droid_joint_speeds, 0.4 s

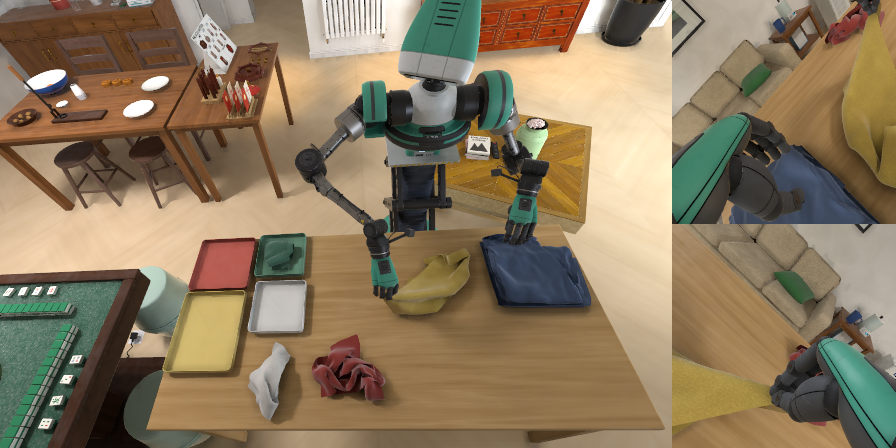R joints 72 51 -79 96 44 -50 46, 607 -188 139, 14 2 -99, 97 17 14, 0, tips 16 43 124, 22 47 124, 4 52 127, -13 47 122, -28 49 110. L joints 7 29 2 135 36 -86 4, 439 210 195, 14 -5 -99, -93 34 -14, 44, tips 15 -17 124, 21 -77 125, 4 -76 125, -13 -77 121, -28 -78 109. Torso joints 287. Base. Camera 1069 -267 1108, -61 -8 -79, -1 100 -9

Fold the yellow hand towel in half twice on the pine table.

[0.00, 0.05, 0.01, 0.00, 0.04, 0.03, -0.05, 1.00, 0.000, 0.000, 0.000, 0.000, 0.000, 0.000, 0.000, 0.000, 0.000, 0.000, 0.000, 0.000, 0.000, 0.000, 0.000, 0.00, 0.00, 0.00, 0.00, 0.00, 0.00, 0.00, 0.54, 0.000, 0.000, 0.000, 0.000, 0.000, 0.000, 0.000, 0.000, 0.000, 0.000, 0.000, 0.000, 0.000, 0.000, 0.000, 0.000, 0.000, 0.000, 0.000]
